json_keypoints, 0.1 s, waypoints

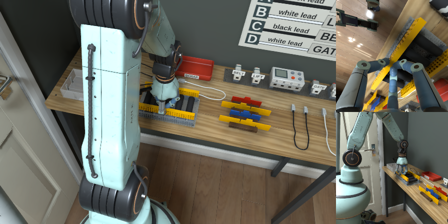R 308 -149 862, -2 -1 -100, 95 -32 -1, 6, tips 0 -14 145, 5 8 142, -6 8 142. Base. Camera -276 -68 1612, 60 -10 -80, -12 -99 3
{"arm": {"points": [309.6, -148.4, 981.6, 295.5, -145.0, 861.8, 320.2, -153.3, 861.5], "thumb": [0.0, -14.2, 144.6], "index": [4.7, 7.9, 142.3], "middle": [-5.6, 7.8, 142.1]}, "base": [0.0, 0.0, 0.000]}

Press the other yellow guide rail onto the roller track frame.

{"arm": {"points": [309.7, -148.4, 973.6, 284.2, -141.2, 853.9, 331.5, -157.2, 853.3], "thumb": [0.0, 16.1, 123.9], "index": [-24.0, -13.5, 112.3], "middle": [22.4, -12.6, 113.1]}, "base": [-0.3, 0.0, 0.000]}
